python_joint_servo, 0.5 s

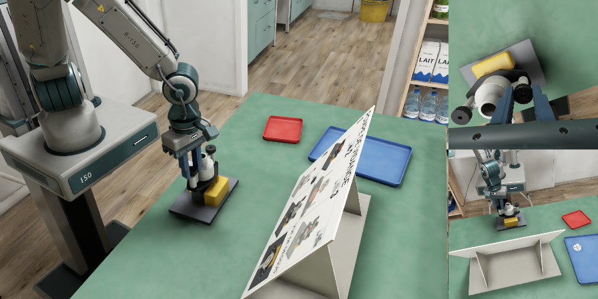R joints 30 25 44 129 -30 36 -135, 432 54 136, 0 0 -100, -15 -99 0, 25. Torso joints 539. Camera 891 -442 674, -48 66 -59, 83 56 -4
arm.servo_j([0.519, 0.433, 0.769, 2.257, -0.519, 0.630, -2.356])
arm.gripper.move(0.025)
torso.move(0.539)

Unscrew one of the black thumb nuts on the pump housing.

arm.servo_j([0.475, 0.411, 0.716, 2.253, -0.463, 0.623, -2.168])
arm.gripper.move(0.040)
